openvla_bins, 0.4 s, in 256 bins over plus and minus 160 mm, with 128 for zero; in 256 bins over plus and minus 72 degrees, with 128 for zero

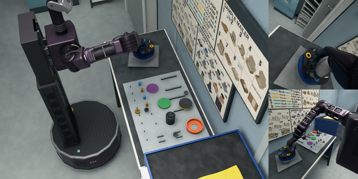R 14 -261 2074, 6 63 78, 21 -77 60, 19, tips 12 21 104, 20 54 105, 6 53 105, -8 34 55, -18 33 49. Base. Camera 1577, -7 -62 -78

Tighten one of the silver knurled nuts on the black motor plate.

129 128 127 133 163 172 9 129 135 126 127 125 127 128 125 127 128 128 126 129 128 127 128 128 128
